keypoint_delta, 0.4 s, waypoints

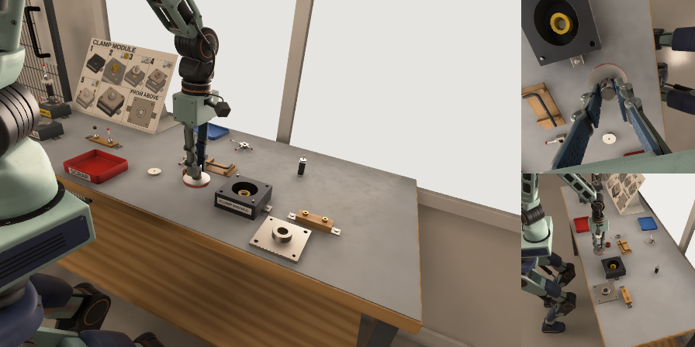R -119 368 659, 0 100 0, -40 0 -92, 23. Base. Camera 468, 5 49 87, 99 -11 0

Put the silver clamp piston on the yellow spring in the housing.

R572475505491500479509500519 B500500500
